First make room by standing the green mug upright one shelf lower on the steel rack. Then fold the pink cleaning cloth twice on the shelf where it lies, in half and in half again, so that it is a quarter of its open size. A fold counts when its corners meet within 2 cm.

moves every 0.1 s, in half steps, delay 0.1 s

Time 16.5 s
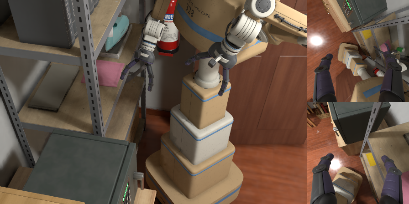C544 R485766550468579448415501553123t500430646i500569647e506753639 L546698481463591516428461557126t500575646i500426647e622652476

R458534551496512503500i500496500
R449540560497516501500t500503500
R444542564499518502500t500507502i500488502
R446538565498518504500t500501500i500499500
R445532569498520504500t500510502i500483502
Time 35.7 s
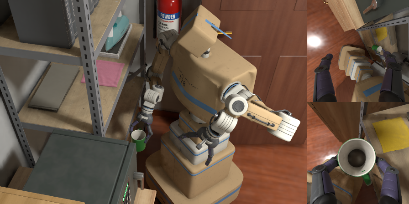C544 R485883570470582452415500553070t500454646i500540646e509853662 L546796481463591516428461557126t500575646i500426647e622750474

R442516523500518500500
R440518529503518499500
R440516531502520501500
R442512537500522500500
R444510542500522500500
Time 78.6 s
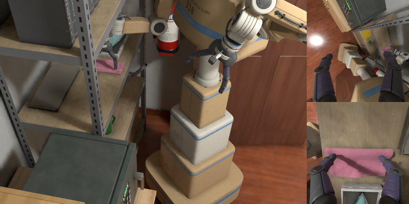C544 R441802623496599484402499518109t500437646i500562647e510752643 L546696481463591516428461557126t500575646i500426647e623649476

R503510512
R502510510
R502508505
R503506504
R503504504
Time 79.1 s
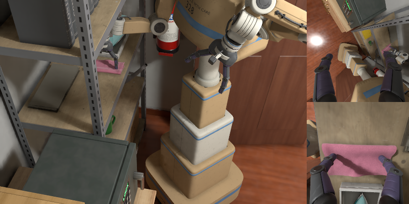C544 R442804625496599484401499517109t500437646i500562647e511752643 L546696481463591516428461557126t500575646i500426647e623649476

R501502503
R500500500
R499498497
R498498495500502500500
R498498495
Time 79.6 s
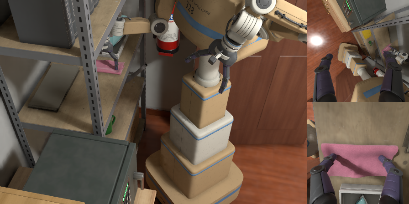C544 R442806625497599484401499517109t500437646i500562647e511752643 L546696481463591516428461557126t500575646i500426647e623649476

R500498496500502500500
R500498496
R500498496497502501500
R500498496
R501498498500502500500
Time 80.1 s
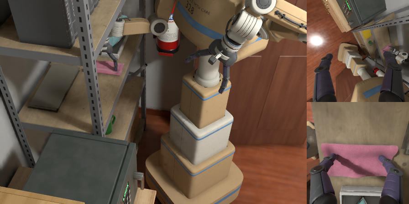C544 R441806623496599483402499519109t500437646i500562647e511752642 L546696481463591516428461557126t500575646i500426647e623649476

hold
R501498503
hold
hold
R501498498500504500500
R501500494500508500500
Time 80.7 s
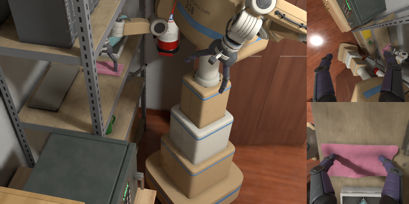C544 R441806622496599484402499520109t500437646i500562647e510752642 L546696481463591516428461557126t500575646i500426647e623649476

R501500494500510500500
R501498494500516500500
R501498494499520502500
R501498494499524502500
R501498494500526500500
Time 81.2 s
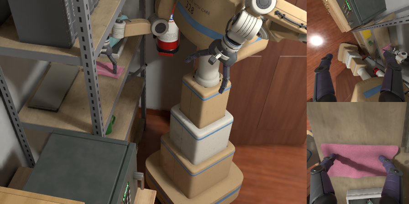C544 R441806620493599484406499534109t500437646i500563647e511752642 L546696481463591516428461557126t500575646i500426647e623649476

R501498494500526500500
R503498495498526499500
R503498495498526499500
R503498495500526500500
R502498496500526500500
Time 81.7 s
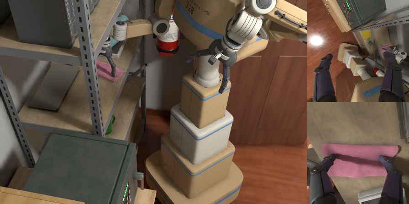C544 R441806618490599486416500555109t500437646i500563647e511752643 L546696481463591516428461557126t500575646i500426647e623649476

R502498496500526500500
R502498496500524500500
R502498496500526500500
R502498496500526500500
R504498495499524502500
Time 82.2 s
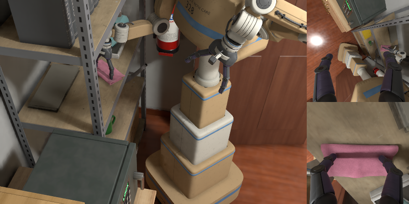C544 R441806616487599489434499575109t500437646i500563647e511753644 L546696481463591516428461557126t500575646i500426647e623649476

R506498496499526502500
R505498498500526500500
R505498498500526500500
R505498498500526500500
R507498499500526500500
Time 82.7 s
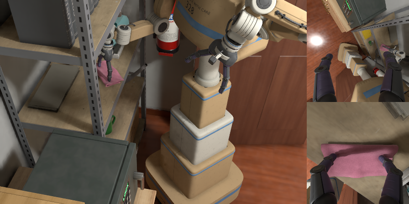C544 R443806614484598493455499589109t500437646i500563647e510753645 L546696481463591516428461557126t500575646i500426647e623649476

R507498499500524500500
R509498500500524500500
R510498498500526500500
R510498498500526500500
R512498499498526499500
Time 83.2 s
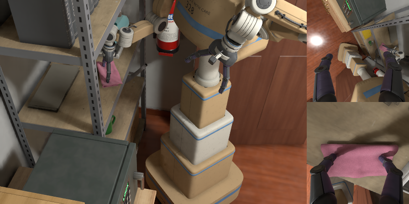C544 R445806613482598497478499598109t500437646i500563647e509752647 L546696481463591516428461557126t500575646i500426647e623649476

R512498499498526499500
R512498499500526500500
R514498498500526500500
R519498498501524498500
R521498499501524498500
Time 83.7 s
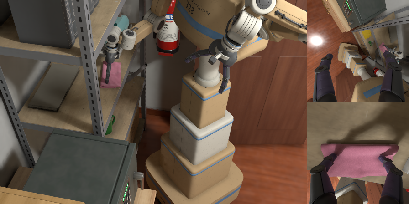C544 R448806612482598501503499600109t500437646i500563647e506752649 L546696481463591516428461557126t500575646i500426647e623649476

R523498498500522500500
R524498496500518500500e494500513
R523498498498512499500
R520498501498508499500
R513496500
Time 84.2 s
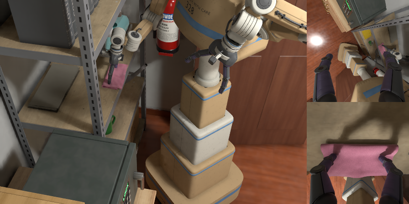C544 R454806611483598504520500598109t500437646i500562647e504751653 L546696481463591516428461557126t500575646i500426647e623649476

R509498500501502498500
R506498501
hold
hold
R501492503499498502500
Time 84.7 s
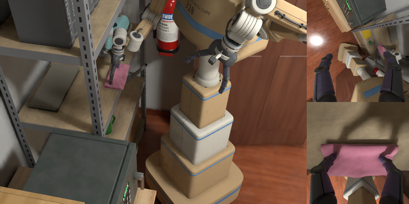C544 R456806611483598505521499598109t500437646i500562647e503751654 L546696481463591516428461557126t500575646i500426647e623649476

R501486503
R501478503499496502500
R504474502501492503500
R509478500507482503500
R511484501513474504500
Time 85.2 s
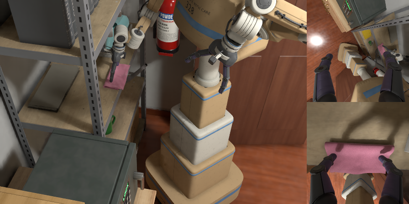C544 R456801611481598505516499599109t500437646i500562647e499750658 L546696481463591516428461557126t500575646i500426647e623649476

R513488502517470502500
R513490500518470500500
R513492500518470500500
R512492499516470499500
R512494499515468501500
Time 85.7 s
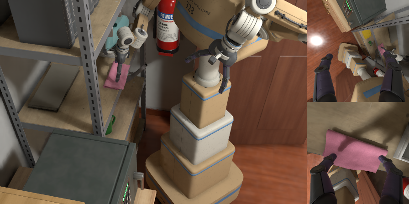C544 R459799610476596515488482598109t500437646i500562647e493746660 L546696481463591516428461557126t500575646i500426647e623649476

R513496500515468501500
R514498502517470502500
R513496500517470502500
R513496500516470499500
R513498500516470499500
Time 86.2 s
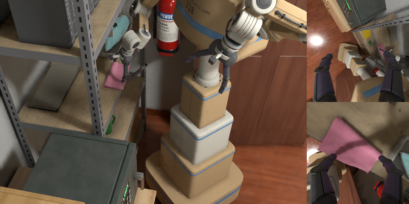C544 R463798610469592522460466585109t500437646i500562647e489744659 L546696481463591516428461557126t500575646i500426647e623649476

R515498501515468501500
R513498500515468501500
R513498500515470501500
R515498501515470501500
R515498501515470501500
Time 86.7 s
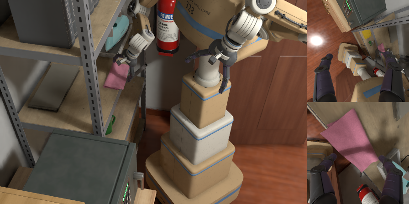C544 R466798609461588526438454564109t500437646i500562647e487742658 L546696481463591516428461557126t500575646i500426647e623649476

R515500501515468501500
R517502502515468501500
R517502502515468501500
R515504501514468502500
R514504502514470502500
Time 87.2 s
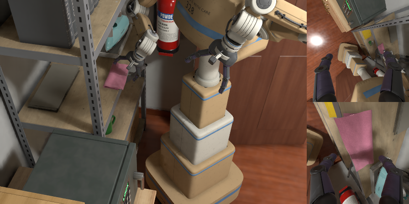C544 R470799608452584526424445534109t500437646i500562647e486741657 L546696481463591516428461557126t500575646i500426647e623649476

R513504504511476501500
R510502503507482499500
R505500503
R503500504500498500500
hold
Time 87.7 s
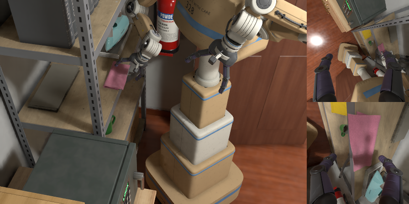C544 R472800608447581524420443517109t500437646i500562647e485741657 L546696481463591516428461557126t500575646i500426647e623649476

R501498503500500500500
Rt500507500i500495500
R502500501t500513500i500489500
R504504502i500489500
R504508502i500489500
R504512502t500503500i500489500
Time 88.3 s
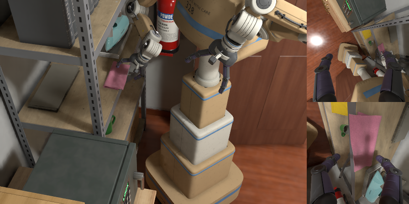C544 R473801608447581524420443517089t500448646i500554647e485741657 L546696481463591516428461557126t500575646i500426647e623649476

R502518501t500504500i500489500
R499520502t500506500i500489500
R493518505t500508500i500488500
R486514506t500508500i500488500
R481508507t500507500i500488500
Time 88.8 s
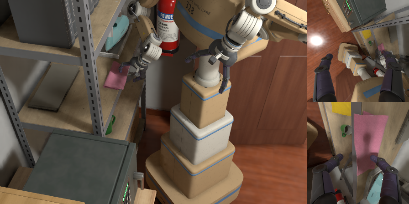C544 R472806608447581524420443517065t500456646i500537647e487743656 L546696481463591516428461557126t500575646i500426647e623649476

R479500507t500511500i500488500
R481494507t500512500i500494500
R488492506t500512500i500495500
R493490505t500504499i500493498
R496490505t500513496i500477492
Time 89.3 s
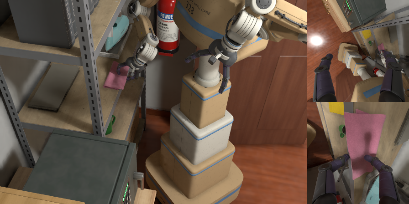C544 R467807609447581524420443517035t500472646i500524647e487743658 L546696481463591516428461557126t500575646i500426647e623649476

Rt500505498i500494498
Rt500514496i500486494
Rt500497502i500512504
Ri500512504
hold
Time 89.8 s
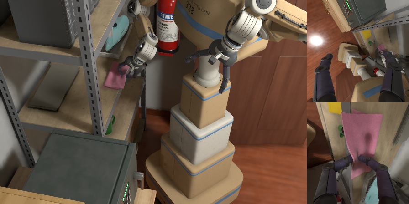C544 R467806609447581524420443517008t500484643i500509642e487742659 L546696481463591516428461557126t500575646i500426647e623649476

Rt500498501
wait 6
Rt500501500i500499500
Rt500505500i500495500
R504500502
Rt500505500i500495500
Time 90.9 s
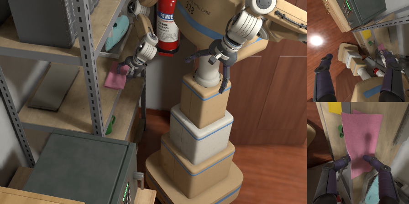C544 R467806609447581524420443517022t500481646i500519647e487742659 L546696481463591516428461557126t500575646i500426647e623649476

R504500502t500505500i500495500
Rt500505500i500495500
R503498504t500505500i500495500
R505498504t500505500i500495500
R505498503t500505500i500495500
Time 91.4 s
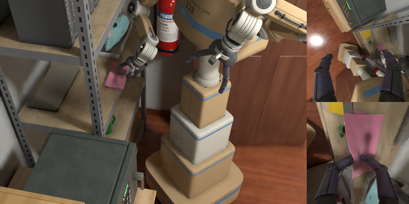C544 R467806609447581524420443517007t500488646i500512647e487742658 L546696481463591516428461557126t500575646i500426647e623649476

R504500502t500505500i500495500
Rt500506500i500494500
R504500502t500507499i500493499
Rt500504498i500496498
Rt500507497i500489496
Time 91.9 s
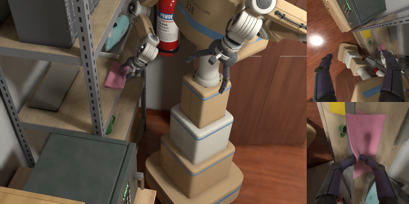C544 R468807609447581524420443517002t500492648i500511649e487742658 L546696481463591516428461557126t500575646i500426647e623649476

Rt500511495i500484493
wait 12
R501494503498500495500
R501490503497500488500
R498488504495500478500
R493486505493500474500
